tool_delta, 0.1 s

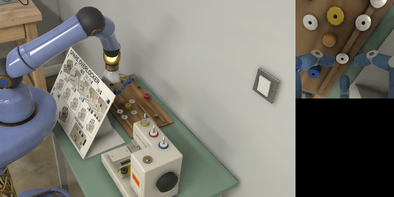R -125 974 1288, -1 100 -1, -87 -1 -49, 37, tips 0 -26 133, 23 13 133, -23 13 133. Base. Camera 1037, 2 61 79, 100 -4 0

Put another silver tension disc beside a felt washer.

R486502526501500495500t500499500i500500500m501499500
